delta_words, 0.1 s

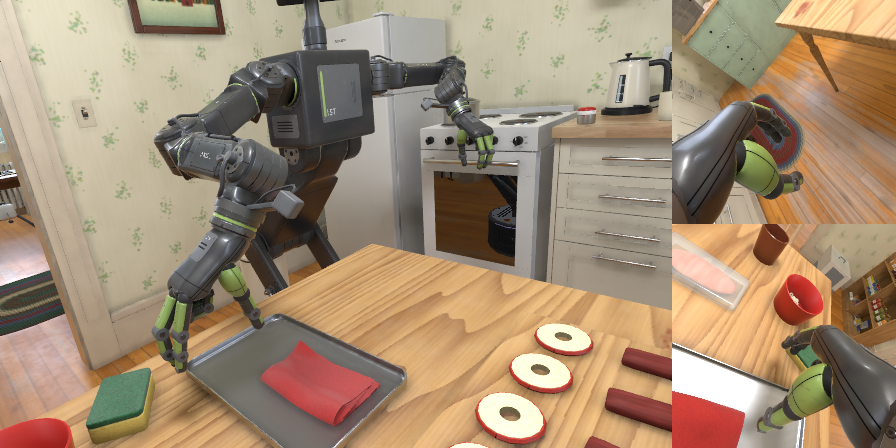R -180 286 455, 3 100 1, -78 3 -62, 94, tips 15 -8 124, 24 101 125, 6 101 125, -10 40 66, -22 39 60. L 361 232 1144, 1 100 0, -49 0 87, 47, tips 15 -16 124, 24 -78 125, 6 -78 125, -10 -40 66, -21 -39 59. Camera 383, -3 31 95, 99 10 0

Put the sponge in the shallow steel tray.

R left 48 up 2 near 4 cw 7 tipleft 1 close 1t500500500i500500500m500500500r500500500l500500500 L right 0 open 1t500501499i500500500m500500500r500500500l501500499
